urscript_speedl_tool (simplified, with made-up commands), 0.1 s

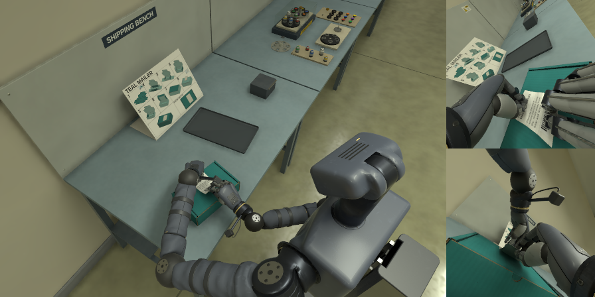R -55 1043 636, -60 50 62, -34 -87 36, 0, tips 15 42 123, 21 52 125, 3 52 123, -12 47 120, -27 51 109. L -107 1060 705, 0 99 13, -8 13 -99, 0, tips 14 -40 124, 21 -48 125, 4 -50 125, -13 -51 122, -28 -53 110. Base. Camera 1152, -1 77 63, 100 1 0

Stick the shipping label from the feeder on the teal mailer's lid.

right: speedl(in_tool([0.000, 0.000, 0.000, 0.00, 0.00, 0.00]), a=5)
right: rq_move(255)
right: set_thumb([-0.001, -0.014, 0.002])
right: set_index([0.001, 0.014, 0.002])
right: set_middle([0.004, 0.023, 0.002])
right: set_ring([0.000, 0.020, 0.001])
right: set_little([0.000, 0.022, 0.000])
left: speedl(in_tool([0.000, 0.000, 0.000, 0.00, 0.00, 0.00]), a=5)
left: rq_move(255)
left: set_thumb([0.019, -0.135, -0.092])
left: set_index([-0.010, 0.078, -0.049])
left: set_middle([0.010, 0.039, -0.030])
left: set_ring([0.000, 0.000, 0.000])
left: set_little([0.000, 0.000, 0.000])
set_base([0.000, 0.000, 0.00])
